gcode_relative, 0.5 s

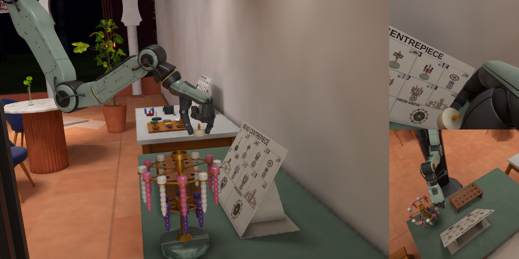R 616 -299 320, 3 -1 -100, 94 -34 3, 19, tips 19 29 149, 20 81 150, 8 53 78, -14 51 70. Camera 400 -1418 594, 17 96 -23, 98 -19 -5

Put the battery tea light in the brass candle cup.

G91 G1 X-41.6 Y-65.7 Z21.1 A0.0 B0.0 C0.0 S3.5
